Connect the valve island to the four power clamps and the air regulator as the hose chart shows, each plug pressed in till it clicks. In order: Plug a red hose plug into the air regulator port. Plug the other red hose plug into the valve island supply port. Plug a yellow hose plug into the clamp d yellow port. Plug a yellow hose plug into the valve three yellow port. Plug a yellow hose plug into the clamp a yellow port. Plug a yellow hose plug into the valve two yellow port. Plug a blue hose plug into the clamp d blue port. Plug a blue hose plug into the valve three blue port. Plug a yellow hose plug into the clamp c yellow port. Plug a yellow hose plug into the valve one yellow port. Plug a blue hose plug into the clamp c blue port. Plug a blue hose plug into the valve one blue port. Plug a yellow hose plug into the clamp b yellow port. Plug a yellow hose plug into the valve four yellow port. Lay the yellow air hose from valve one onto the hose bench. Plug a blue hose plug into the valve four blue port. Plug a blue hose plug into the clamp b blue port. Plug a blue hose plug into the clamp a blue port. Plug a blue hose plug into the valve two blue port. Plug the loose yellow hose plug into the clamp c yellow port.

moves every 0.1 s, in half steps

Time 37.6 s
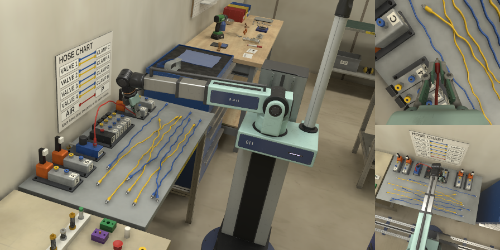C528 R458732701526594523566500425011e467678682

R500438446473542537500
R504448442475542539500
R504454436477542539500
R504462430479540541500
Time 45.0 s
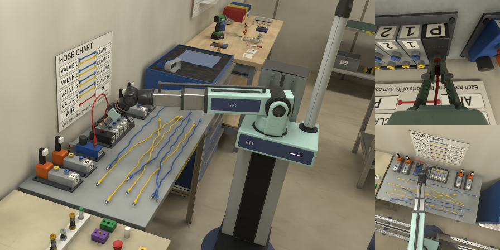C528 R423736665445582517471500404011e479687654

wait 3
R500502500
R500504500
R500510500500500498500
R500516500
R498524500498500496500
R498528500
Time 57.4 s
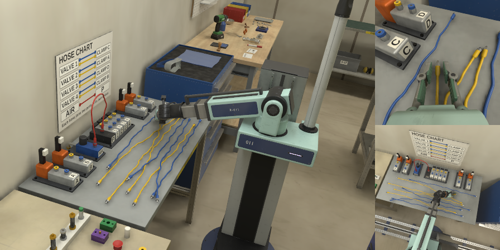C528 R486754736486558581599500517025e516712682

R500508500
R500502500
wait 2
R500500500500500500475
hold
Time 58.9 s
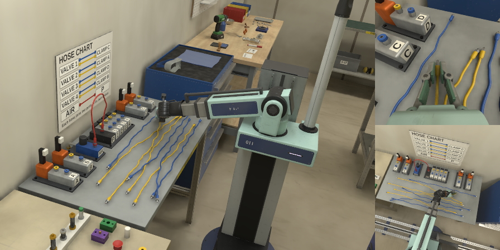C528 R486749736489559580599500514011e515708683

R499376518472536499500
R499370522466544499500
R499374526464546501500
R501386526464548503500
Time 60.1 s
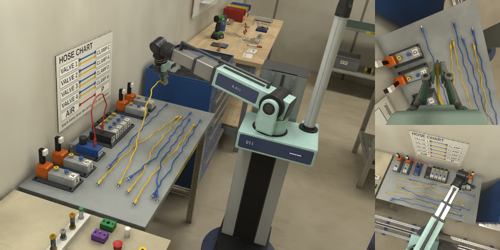C528 R487702749519595526580500440011e498652721

R503462532473548525500
R501470532473548527500
R499474534475548529500
R495482534477548531500
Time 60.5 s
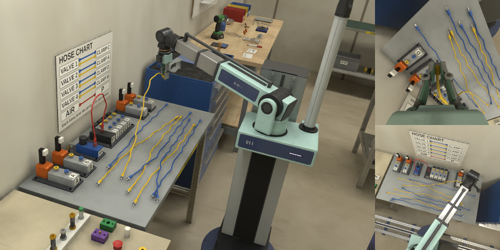C528 R488696755508599507560500420011e502645736

R489488534479548533500
R483492533483548535500
R477496535485548535500
R469502535487548534500
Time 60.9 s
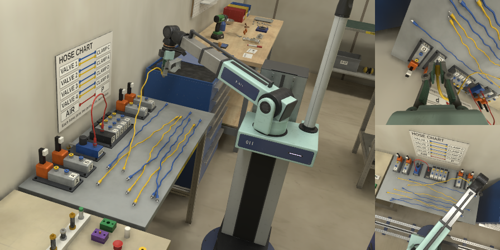C528 R485695760490599496536500407011e509643746

R459508537489548536500
R447518540493548538500
R437526540495548538500
R425540541499548538500
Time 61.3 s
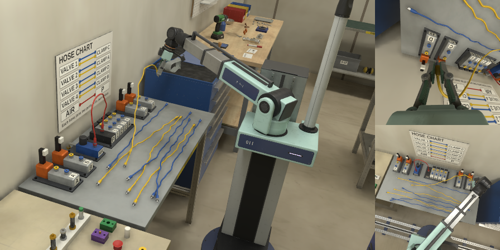C528 R477697767468595497509500400011e513648751

R415554543501548538500
R411578541503546538500
R413602537505542534500
R425618529505534528500
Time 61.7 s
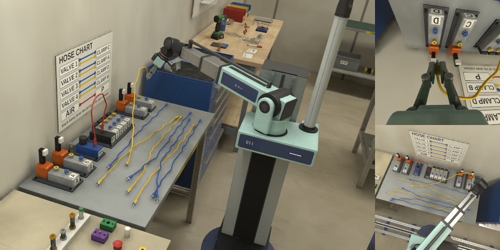C528 R463709774450586509483500402011e509662751

R445622520505524520500
R464610511504516512500
R482588507
R490562502502504504500
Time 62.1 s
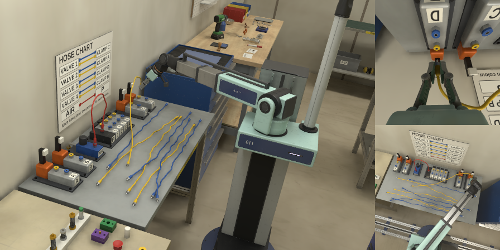C528 R456727776444581516471500404011e506680750

R496536500
R498518498
R500508500
hold
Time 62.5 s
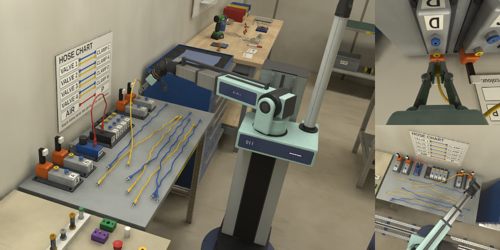C528 R455732776443580517471500404011e506684749

hold
hold
hold
hold
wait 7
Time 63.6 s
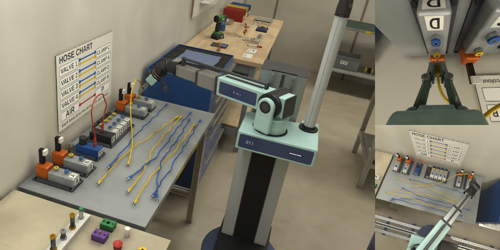C528 R455732776443580517471500404011e506684750

hold
hold
hold
hold
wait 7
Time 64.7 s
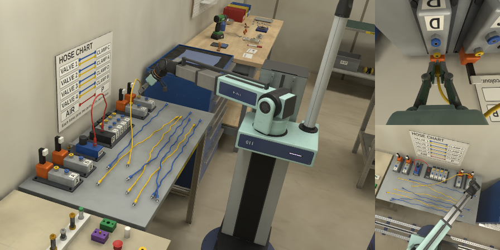C528 R455732776443580517471500404011e506684750

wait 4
R500502500
R500504500
R500510500
R500514500
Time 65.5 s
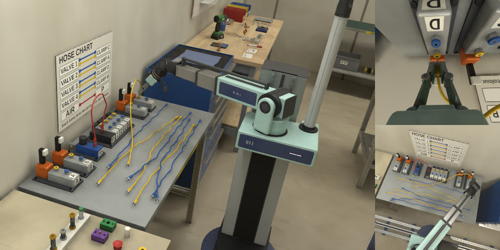C528 R455733776443580517471500404011e506685750

R500520500
R500522500500500498500
R500522500
R500522500
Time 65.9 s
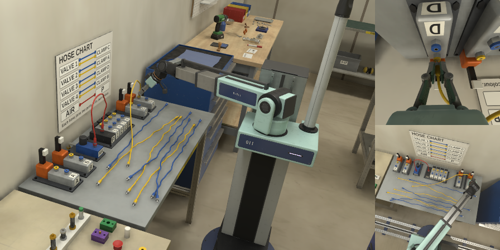C528 R455735776443580517471500404011e505687750

R500526500498500496500
R498528500
R498530500
R498530500
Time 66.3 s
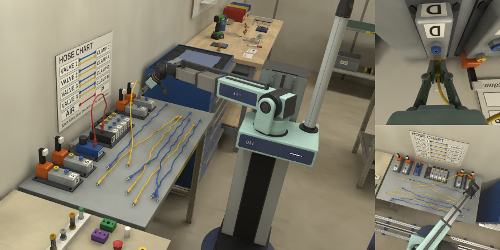C528 R455736776442580518470500404011e505689750

R498530500498500492500
R498528500
R498520500498500494500
R498512500
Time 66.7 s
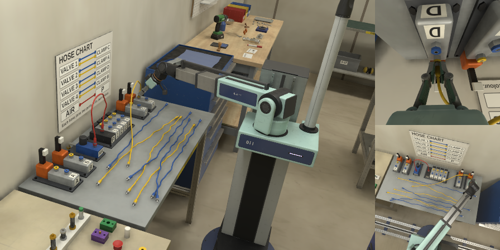C528 R455737776443580518470500405011e505689750

R498506500498498498500
R500500500
hold
hold
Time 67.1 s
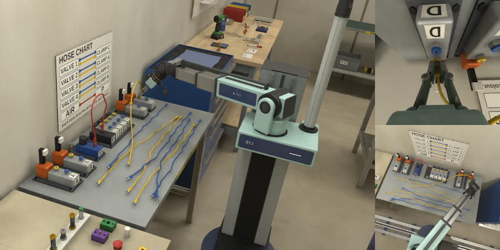C528 R455737777443581517471500404011e506688750

R500500500500500500500
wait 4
R500502500
R498508500500500498500
R498512500
R498518500
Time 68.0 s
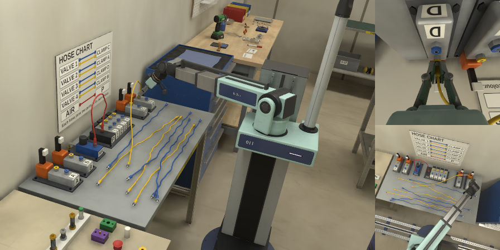C528 R455737777444581517471500404011e505688750

R498524500498500496500
R498526500
hold
hold
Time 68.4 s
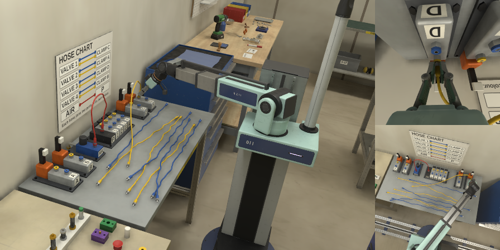C528 R455737776443580518471500404011e505689750

R498530500
hold
R498532500
hold
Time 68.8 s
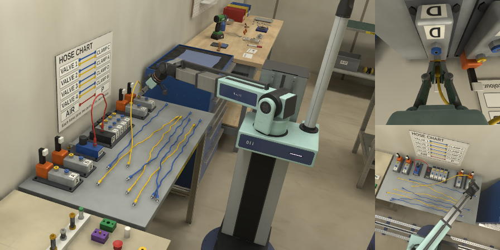C528 R455737776442580518470500404011e506689750

hold
hold
R496532500
R496534500
R496536500
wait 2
